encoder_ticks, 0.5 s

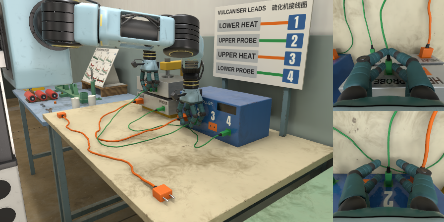R joints 85 25 -106 74 90 -72 -41, 541 -129 53, 0 0 -100, -1 100 0, 31, tips 18 -23 131, 19 24 131, -19 23 131, -19 -23 131. L joints 90 33 -98 77 94 -85 -48, 544 173 139, -6 0 -100, 3 100 0, 0, tips 19 6 132, 19 -7 132, -19 -12 131, -19 14 130. Torso joints 766. Base. Camera -110 -878 375, 56 78 -27, 81 -59 -1
3011,2337,847,2894,3068,1234,1582,31,18,-23,131,19,24,131,-19,23,131,-19,-23,131,3072,2423,937,2926,3116,1082,1505,0,19,6,132,19,-7,132,-19,-12,131,-19,14,130,766,0,0,2048

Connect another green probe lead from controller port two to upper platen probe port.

3024,2352,851,2925,3069,1223,1596,31,18,-24,131,19,24,131,-19,24,131,-19,-24,131,3070,2418,937,2919,3117,1080,1501,36,18,26,131,19,-25,131,-19,-26,131,-19,26,131,766,0,0,2048
